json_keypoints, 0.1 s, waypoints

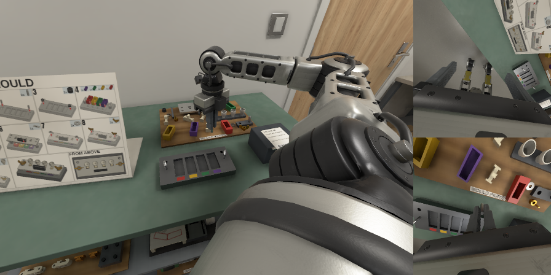R 348 -445 83, 0 0 -100, -16 -99 0, 9. L 434 41 305, 0 0 -100, 0 -100 0, 110. Base. Head -53 40. Camera 91 -69 403, 46 -62 -64, -80 -60 0
{"right": {"points": [348.5, -444.7, 202.6, 350.4, -430.9, 82.5, 345.8, -459.4, 82.6]}, "left": {"points": [434.3, 41.0, 424.6, 434.5, -24.0, 304.6, 434.3, 106.0, 304.6]}, "base": [0.0, 0.0, 0.000], "head": [-0.932, 0.694]}

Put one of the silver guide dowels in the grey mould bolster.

{"right": {"points": [368.9, -344.7, 203.7, 370.3, -334.6, 83.7, 367.1, -354.4, 83.7]}, "left": {"points": [434.7, 41.2, 424.4, 434.9, -23.9, 304.4, 434.7, 106.1, 304.4]}, "base": [0.1, 0.1, 0.001], "head": [-0.927, 0.692]}
